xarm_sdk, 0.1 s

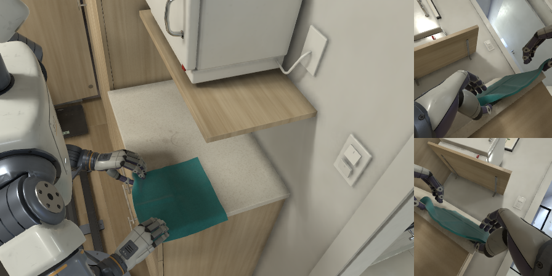R 302 -101 855, 66 42 -63, 60 21 77, 35, tips 15 22 125, 21 71 125, 4 72 125, -12 72 122, -27 74 109. L 303 94 855, 66 -41 -63, -60 21 -77, 35, tips 15 -21 124, 21 -71 126, 4 -72 125, -12 -72 122, -28 -73 109. Base. Camera 196 -584 1778, 31 61 -73, 93 -37 8
right.set_servo_cartesian([301.9, -100.5, 854.9, 129.2, -6.6, 116.9])
right.set_gripper_position(307)
right.move_thumb(15.2, 21.7, 124.6)
right.move_index(20.9, 71.3, 125.4)
right.move_middle(3.9, 71.5, 125.1)
right.move_ring(-12.4, 71.9, 121.6)
right.move_little(-27.3, 74.0, 109.3)
left.set_servo_cartesian([303.5, 94.0, 854.6, -129.1, -6.1, -116.6])
left.set_gripper_position(313)
left.move_thumb(15.4, -20.9, 124.2)
left.move_index(21.4, -71.0, 125.8)
left.move_middle(4.2, -71.5, 125.4)
left.move_ring(-12.3, -72.1, 121.7)
left.move_little(-27.6, -73.0, 109.1)
base.move(0.0, 0.0, 0.0)

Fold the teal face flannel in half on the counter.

right.set_servo_cartesian([301.7, -100.4, 854.6, 129.2, -6.6, 116.9])
right.set_gripper_position(237)
right.move_thumb(15.2, 26.2, 124.6)
right.move_index(20.9, 66.3, 125.4)
right.move_middle(3.9, 66.6, 125.1)
right.move_ring(-12.4, 67.0, 121.6)
right.move_little(-27.3, 69.1, 109.3)
left.set_servo_cartesian([303.4, 94.1, 854.4, -129.1, -6.1, -116.6])
left.set_gripper_position(241)
left.move_thumb(15.4, -24.8, 124.2)
left.move_index(21.4, -64.6, 125.8)
left.move_middle(4.1, -66.6, 125.4)
left.move_ring(-12.4, -67.1, 121.7)
left.move_little(-27.6, -68.1, 109.1)
base.move(0.0, 0.2, 0.0)
